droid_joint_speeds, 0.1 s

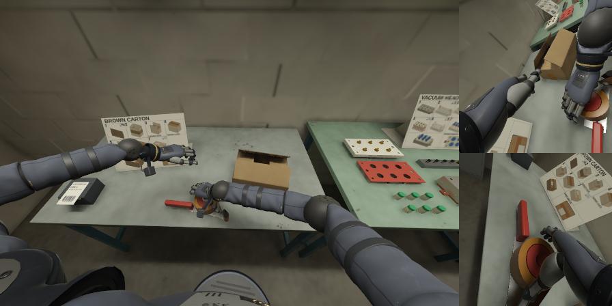R joints 52 1 -95 73 40 -41 24, 437 181 817, 0 0 -100, 45 89 0, 96, tips 15 -36 108, 21 126 110, 4 124 114, -12 122 112, -29 119 90. L joints 59 74 -80 109 89 -28 -19, 505 270 985, 12 -12 -98, -69 70 -17, 0, tips 64 -96 80, 23 -80 105, 4 -84 111, -14 -78 106, -31 -69 91. Torso joints 802. Base. Head 9 47. Camera 129 13 1513, 67 11 -73, 16 -99 0

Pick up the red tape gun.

[0.00, -0.01, 0.00, -0.01, 0.01, 0.00, 0.00, 0.00, 0.000, 0.000, 0.000, 0.000, 0.000, 0.000, 0.000, 0.000, 0.000, 0.000, 0.000, 0.000, 0.000, 0.000, 0.000, 0.00, 0.00, 0.00, -0.01, 0.02, 0.00, -0.02, 1.00, 0.000, 0.000, 0.000, 0.000, 0.000, 0.000, 0.000, 0.000, 0.000, 0.000, 0.000, 0.000, 0.000, 0.000, 0.000, 0.000, 0.000, 0.000, 0.00, 0.00, 0.00]
